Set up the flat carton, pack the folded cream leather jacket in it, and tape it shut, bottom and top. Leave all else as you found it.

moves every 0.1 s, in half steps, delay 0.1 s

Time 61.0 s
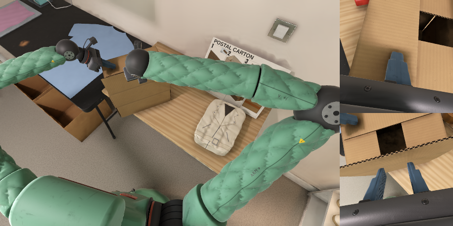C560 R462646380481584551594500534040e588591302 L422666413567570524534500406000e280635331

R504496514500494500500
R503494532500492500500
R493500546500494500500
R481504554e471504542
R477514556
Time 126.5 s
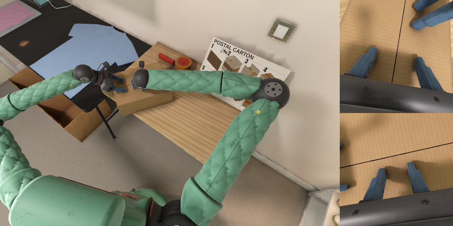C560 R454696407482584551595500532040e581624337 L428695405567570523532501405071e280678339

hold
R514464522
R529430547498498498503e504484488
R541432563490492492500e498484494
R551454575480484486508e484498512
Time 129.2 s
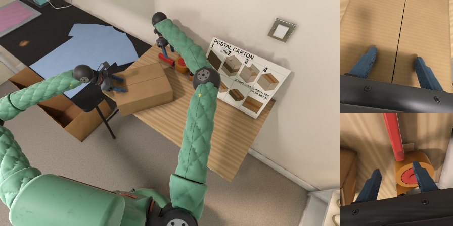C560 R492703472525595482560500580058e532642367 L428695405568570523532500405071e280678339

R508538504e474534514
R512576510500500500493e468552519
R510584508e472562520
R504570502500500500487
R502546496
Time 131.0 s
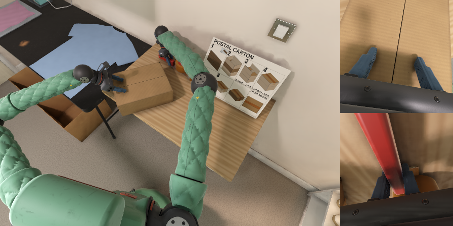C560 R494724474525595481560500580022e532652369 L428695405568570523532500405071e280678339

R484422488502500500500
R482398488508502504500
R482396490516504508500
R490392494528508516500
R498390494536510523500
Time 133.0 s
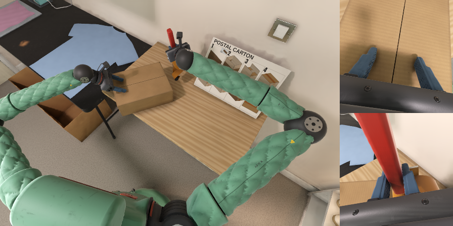C560 R497659439474539588592484535022e609638312 L428695405567570523532500405071e280678339

R502508478
hold
hold
R478494492
R460494485502500500500
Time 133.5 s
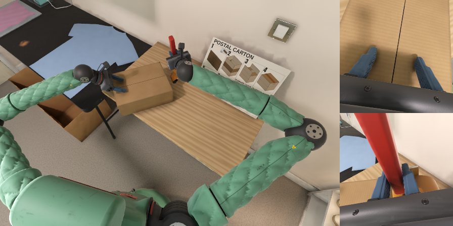C560 R497662434474531591594486532022e614646309 L428695405567570523532500405071e280678339

R462494485
R474496490e486494520
R482494492
R484494492
R488496492
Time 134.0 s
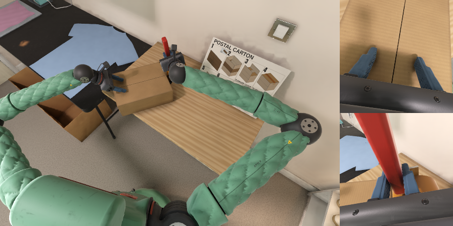C560 R489661432474530592594484531022e610644314 L428695405567570523532500405071e280678339

hold
hold
hold
R482484492500500498500
R466472485502500488500
R458466483504500484500
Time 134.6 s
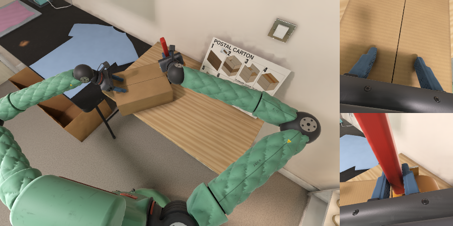C560 R486660431476530592592478531022e607641317 L428695405567571523532500405071e280678339

R458468485506500486500e468468527
R460472485506498486500e468468525
R460472483504498486500e468470525
R458476481504500486500e463472529
R456480481504500486500e461474531
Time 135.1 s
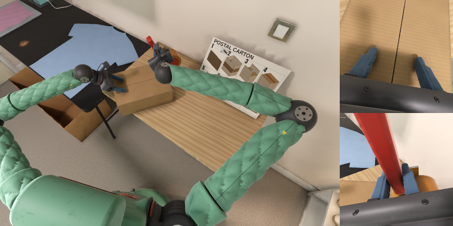C560 R477653428481528594586460530022e601632321 L428695405567570523532500405071e280678339

R462480485502500494500e470484525
R470484487e476494522
R462490483e474496526
R448496479e465494533
R442500481e461494537
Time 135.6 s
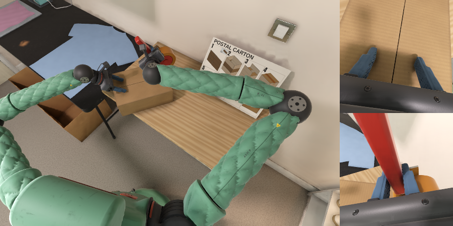C560 R467649424484527595582451528022e593625326 L428695405567570523532500405071e280678339

R444500481e457496537
R446500479e457494535
R446500479e455494535
R444500479e455494535
R450500481e459496531
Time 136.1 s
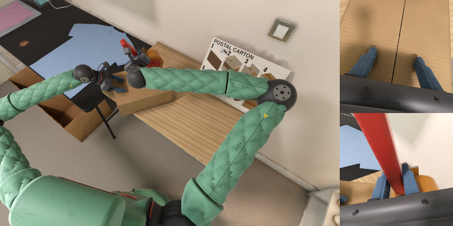C560 R452649419483527595583452528022e582621334 L428695405568570523532500405071e280678339

R470500487
hold
hold
hold
R502500498 L508480510500510500492
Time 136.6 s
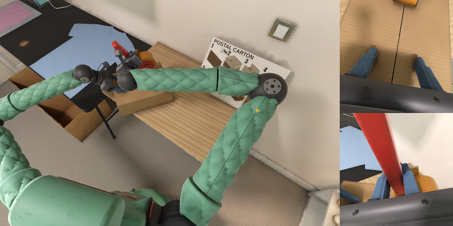C560 R445649417483527595583452528022e576619337 L428695405568570523532500405071e280678339

L514460522500524500475
L523464540500540498500
L529482551500550496460
L529494555498554494460
R498500496 L527496554498556494460
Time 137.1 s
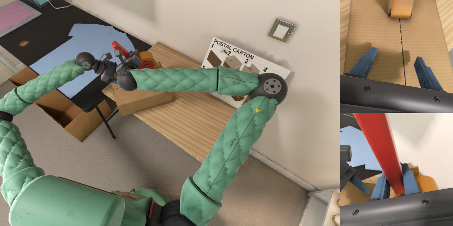C560 R445649417483527595583452528022e576619337 L433690413572569503505499400071e289680348

R474502488500500500500 L527496556500556494461e597526572
R450502479502500498500 L525498554500554494469e599516568
R436504475502500498500 L519502544500548494500
R436504477500500496500e437494535 L515514532500538496500
R438504477500500498500e435492533 L510524518502520498500
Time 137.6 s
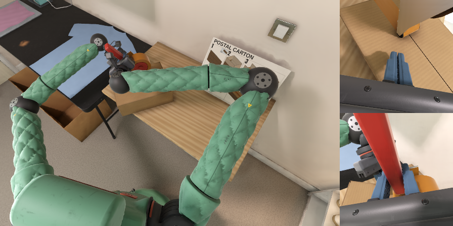C560 R436650413484526595581449527022e567616342 L439690428568564466456499410000e311686364

R438504475502500498500e437494531 L504532504
R436504475502500496500e435496531 L500522498
R438504477500500498500e435498529
R442506479500498498500e438498525
R446506481502498496500
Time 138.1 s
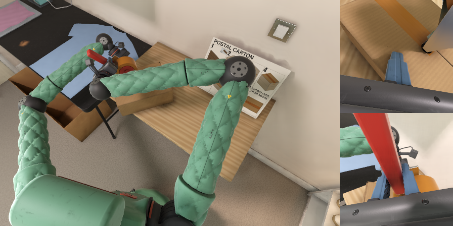C560 R418651407486525596578443526022e549610348 L440695431566564460448501415000e316688367

R446506479502500496500
R446508479500500496500
R446506479500500496500e438502519 L502506498
R446508479502500496500e436500517
R446508479502500496500e436502515
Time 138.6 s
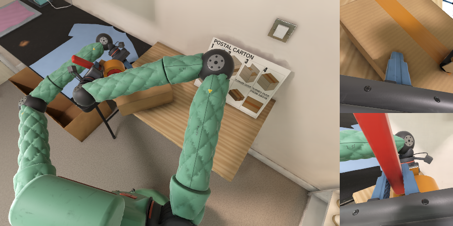C560 R403653402488524596573437525022e531606352 L440695431566564460448501415000e316688367

R448506481500500498500e440506515
R448506481500500498500e442508515
R446508481500500496500e438508513
R444514479504500490500e428502507
R444520477506500484500e424500505
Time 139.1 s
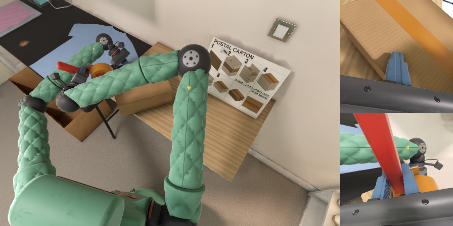C560 R388655397490522597568430523022e513603353 L440695431566563460448501415000e316688367

R446532479506500480500e418504505
R454542481506500478500e420508503
R472544488508500474500e430504499
R486542492510500472500
R492540494508500474500
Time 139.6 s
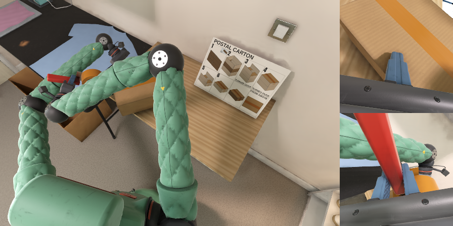C560 R375665393494517598553417518022e492602353 L439695431566563460448501415000e316688367

R494540496508500476500
R498536498508500480500
R504534500
R508528502504502490500
R510522502
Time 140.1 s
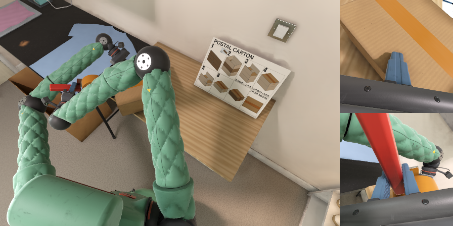C560 R372677391494514599542411515022e482604353 L439695431566563460448501415000e316688367

R508512500
hold
hold
hold
R518476504498502504500
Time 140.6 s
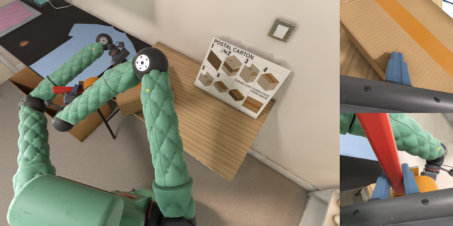C560 R372681392495513599542410514022e481606354 L440695431566563460448501415000e317688367

R532460509494502516500e552500507
R540454513492500524500e566502509
R540456513494500524500e568508511
R540458513494500522500e566512509
R542462511494502522500
